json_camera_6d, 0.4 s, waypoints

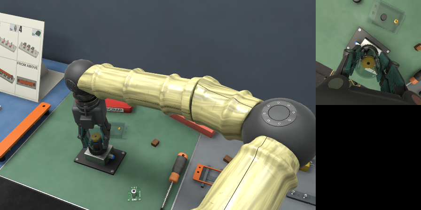R -184 99 921, 1 73 68, 100 1 -3, 47. Camera 1613, -1 -73 -68
{"arm": {"position": [-0.184, 0.099, 0.921], "rotation": [0.032, -0.683, 0.730, 0.999, 0.014, -0.030], "gripper": 0.047}}

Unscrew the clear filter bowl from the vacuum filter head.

{"arm": {"position": [-0.184, 0.098, 0.919], "rotation": [-0.412, -0.619, 0.669, 0.911, -0.288, 0.295], "gripper": 0.038}}
